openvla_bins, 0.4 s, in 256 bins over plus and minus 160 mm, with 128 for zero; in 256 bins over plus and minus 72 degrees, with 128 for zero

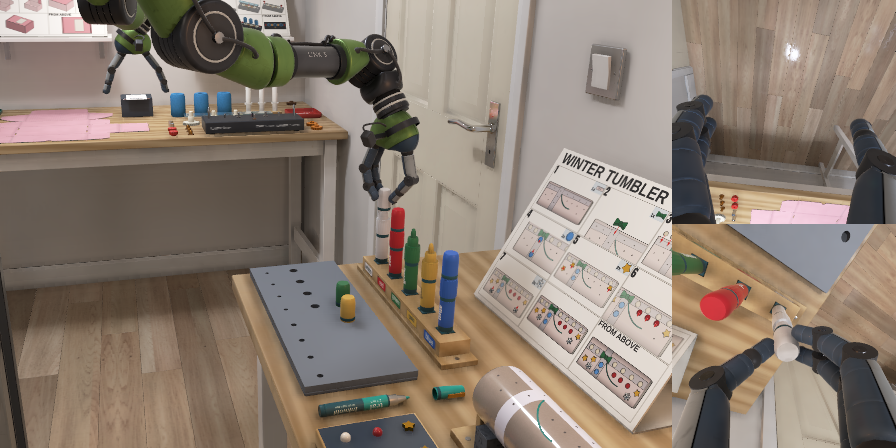R 91 -55 1272, -10 91 39, -79 -31 52, 14, tips 0 -16 145, 12 15 146, -12 15 146. L -524 -359 1842, -2 94 33, -93 10 -35, 126, tips 0 75 145, 12 -74 147, -12 -74 147. Base. Camera 519, 2 -94 -33

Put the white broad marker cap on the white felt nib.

128 131 129 128 128 128 0 128 128 128 128 128 128 128 128 128 128 128 128 128 128 128 255 128 128 128 128 128 128 128 128 128 128 128 128
